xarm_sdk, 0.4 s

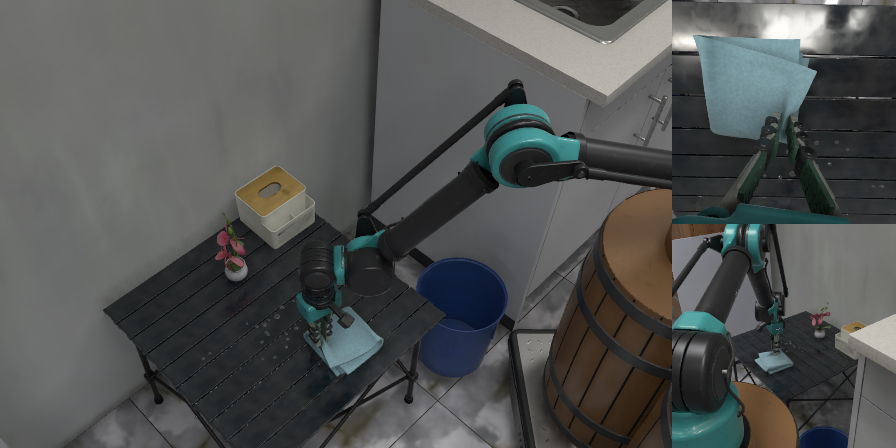R 192 736 464, 0 -1 -100, -55 83 -1, 9. Camera -718 691 1897, 65 1 -76, 1 -100 0
arm.set_servo_cartesian([192.1, 735.6, 463.8, -179.7, -0.4, -146.4])
arm.set_gripper_position(68)

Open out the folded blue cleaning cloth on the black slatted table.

arm.set_servo_cartesian([189.7, 744.4, 462.9, -180.0, 0.0, -152.3])
arm.set_gripper_position(33)
